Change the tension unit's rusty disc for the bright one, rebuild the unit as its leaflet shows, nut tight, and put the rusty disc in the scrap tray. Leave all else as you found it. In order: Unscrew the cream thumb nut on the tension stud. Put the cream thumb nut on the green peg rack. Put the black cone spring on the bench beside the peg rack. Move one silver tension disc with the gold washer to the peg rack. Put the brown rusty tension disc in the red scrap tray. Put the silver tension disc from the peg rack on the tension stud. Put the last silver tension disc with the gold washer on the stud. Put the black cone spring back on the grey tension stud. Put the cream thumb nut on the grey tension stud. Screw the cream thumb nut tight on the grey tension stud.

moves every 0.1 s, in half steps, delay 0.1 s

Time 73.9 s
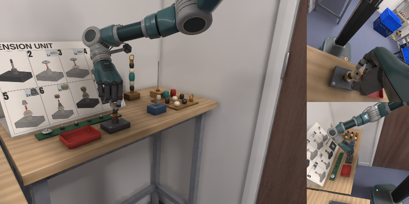C518 R468554411500600499545499411015t515526624i515569625m506543574r490540566l478540559e527484407

R501498498502568499500
R501498498500568500500
R501498498500566500500
R501500498500566500500
R501500498500566500500
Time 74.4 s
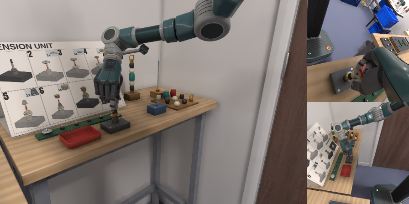C518 R468554411501600499489499401015t515526624i515569625m506543574r490540566l478540559e540488408

R501498496500568500500
R501498496500568500500
R501498498502566499500
R501500498502566499500
R499500498500566500500
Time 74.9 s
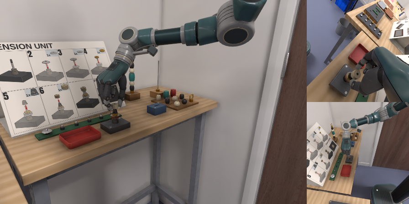C518 R469554411501600499436500423015t515526624i515569625m506543574r490540566l478540559e556491406

R501500496500566500500
R499498498500568500500
R501498496502564499500
R501498498502558499500
R501500496500552500500
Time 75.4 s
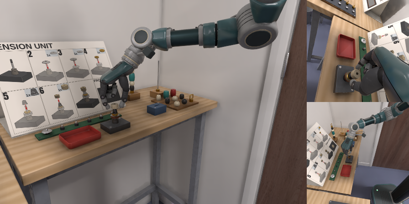C518 R469554411501600499405501470015t515526624i515569625m506543574r490540566l478540559e568492402

R499500496500550500500
R499500496500550500500
R499498496502548499500
R501500496502546499500
R499498496502546499500
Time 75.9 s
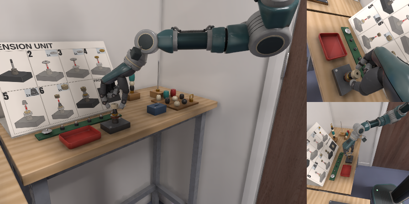C518 R468554411501600499401501513015t515526624i515569625m506543574r490540566l478540559e573497395

R499500498500546500500
R499498498500548500500
R501500496501548498500
R501500496501550498500
R501500496502548499500
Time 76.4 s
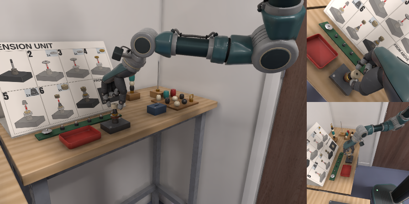C518 R468554411500600498414501552015t515526624i515569625m506543574r490540566l478540559e571506383

R501498498502532499500
hold
hold
hold
R499500496
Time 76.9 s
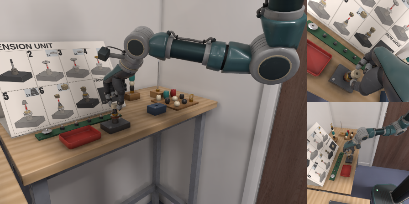C518 R469553411500600499428501570015t515526624i515569625m506543574r490540566l478540559e567511375

hold
hold
hold
Rt501502500i500499500
Rt501504500i500497500
Rt500504500
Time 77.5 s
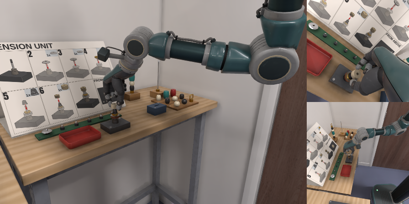C518 R468554411501600499428501570014t515527624i515568625m506543574r490540566l478540559e567511375

Rt500503500
Rt500503500i500497500
Rt500499500
Rt500498500i500497500
Ri500497500
Rt500501500i500501500
Rt500505499i500497499r500500499
Rt501510498i501493498m500500497r500500497l501500498
Rt501511497i501490497
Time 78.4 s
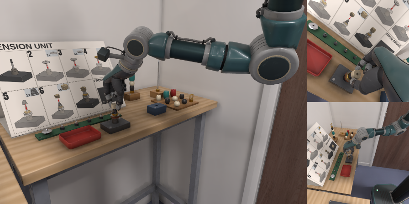C518 R468554411501600499428501570010t515529624i516565625m506543574r490540566l478540559e567511375

Rm500500497r500500497l501500497
Rm500500497r500500497
Rm500500497l500500498
Rm500500497r500500497l500500498
Rm500500497l500501498
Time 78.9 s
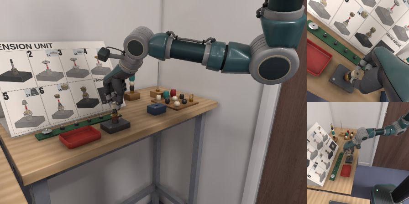C518 R468554411501600499428501570007t515531624i516563625m506543569r490540561l479540555e567511375

Rm500500497r500501497l500501498
hold
Rm500500497r500501498l500501498
hold
hold
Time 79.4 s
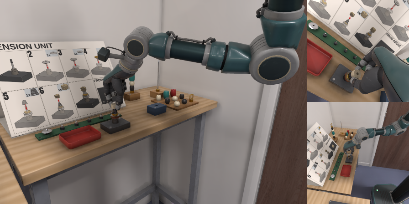C518 R468554411501600499428501570007t515531624i515563625m506543564r490541558l478541552e567511375

Rm500502499r500501498l500501499
hold
hold
Rr500502499
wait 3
R499498498500492500500
R499498498500480500500
R501498498500470500500
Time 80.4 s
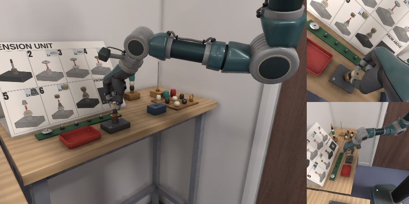C518 R468554411501600499426501567008t515531624i515563625m506545563r490543556l478542551e567510376

R501498498500468500500
R501498498500466500500
R499498498499466502500
R501498498499466502500
R501498498500468500500
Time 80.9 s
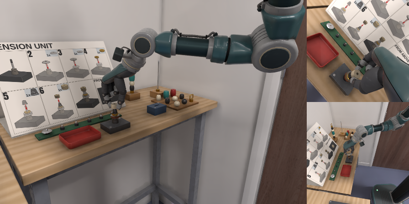C518 R468554411501600499410501543009t516531624i515563625m506545563r490543556l478542551e571505385

R499498498500468500500
R499498498500466500500
R501498498499466502500
R501498498500466500500
R501498498500468500500
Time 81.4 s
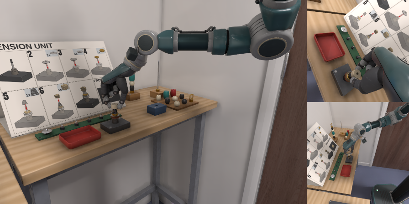C518 R468554411500600499401501516008t516531624i515563625m506545563r490543556l478542551e573498394

R499498496500468500500
R501498498498466501500
R499498498498466501500
R499498498500466500500
R501498496501468502500
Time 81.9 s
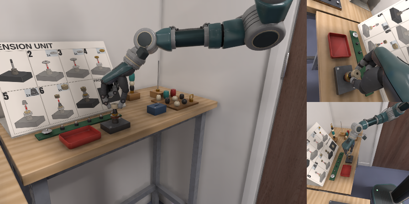C518 R468554411501600499401501487008t516531624i515563625m506545563r490543556l478542551e571493401

R501498498501474502500
R499498498500486500500
hold
Rt499509498
hold
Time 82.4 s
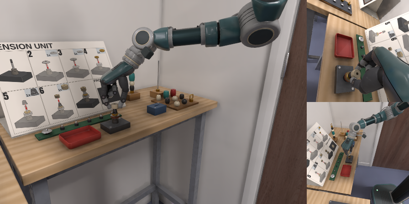C518 R468554411501600499404501472008t516531624i515563625m506545563r490543556l478542551e569491404

R501498498500496500500
R501498498500474500500
R499500498500450500500
R499500498500436500500
R499498498500430500500
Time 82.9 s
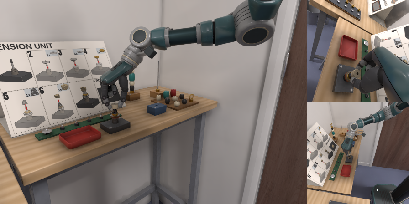C518 R468554411501600499412501452008t515531624i515563625m506545563r490543556l478542551e566490405

R499498498499426502500
R499498498498422501500
R499498498500422500500
R501498496500422500500
R501498496500420500500
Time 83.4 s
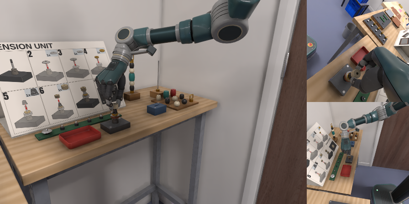C518 R468554411500600499459500409008t516531624i515564625m506545563r490543556l478542551e551489408

R501498496500420500500
R499498496500420500500
R499498496500422500500
R501498496500422500500
R501498496502420499500
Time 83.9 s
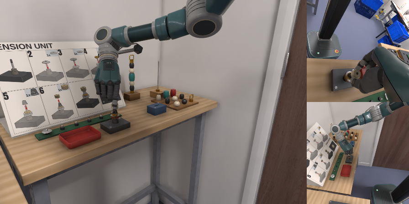C518 R468553411500600499525499403008t515531624i515564625m506545563r490543556l478542551e533485408

R501498496502420499500
R501498496502420499500
R501498496500422500500
R501498496500422500500
R501498496500438500500
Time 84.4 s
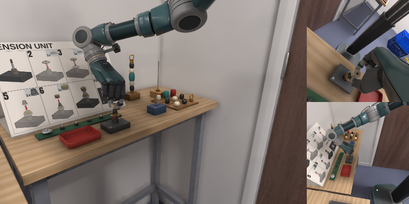C518 R468553411499600499580500440008t515531624i515564625m506545563r490543556l478542551e521482406

R501498496502466499500
hold
hold
R501498498500500500500
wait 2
R501496496e497492503
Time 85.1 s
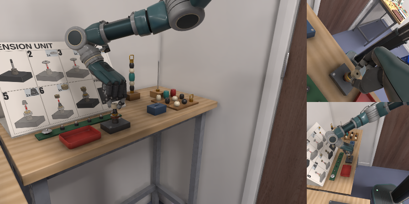C518 R468553411500600499591500459008t515531624i515564625m506545563r490543556l478542551e519481406

hold
hold
Re495490505
R501494496
hold
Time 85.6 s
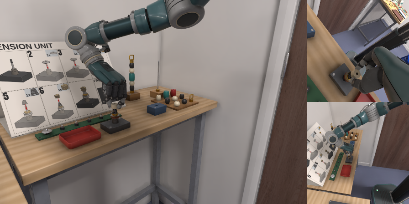C518 R468553411500600499591500459008t515531624i515563625m506545563r490543556l478542551e519480407

R501498498t499510497i501490498
hold
hold
R501498496
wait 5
Rt501510497
hold
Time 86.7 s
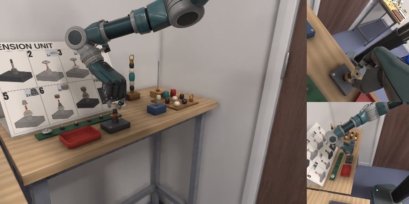C518 R468553411500600499591500459009t515530624i515563625m506545563r490543556l478542551e519479407

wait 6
Rt501505499i501495499
Rt500499500i500499500
Ri500501500
Rt500499500i500502500
Rt500498500i500502500
Rt500497500i500503500
hold
Rt500498500m500499505r500499502l500500502
Ri500501500m500499506r500498506l501498505
Rt500499500m500500506r500498504l501496505
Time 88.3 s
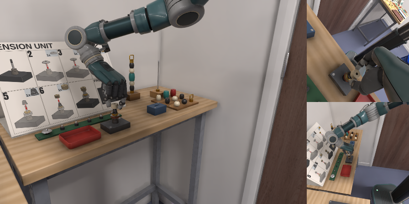C518 R468553411500600499591500459015t515526624i515567625m506545564r490543556l478542551e519479407

Rm500501504r500498507l501498505
Rm500501503l500500503
Rm500500502r500499505l500500503
Rm500500502r500500502
Rm500500502
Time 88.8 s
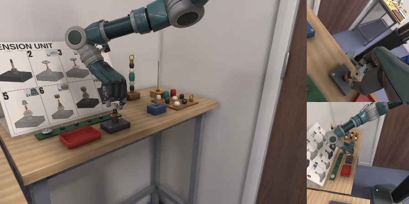C518 R468553411500600499591500459016t515525624i515568625m506545571r490540565l479540558e519479407

Rm500500502
hold
Rm500499501
Rm500499501
hold
R501500498500504500500m500500501
R501500498500526500500
R501498498500550500500
R501498498502564499500
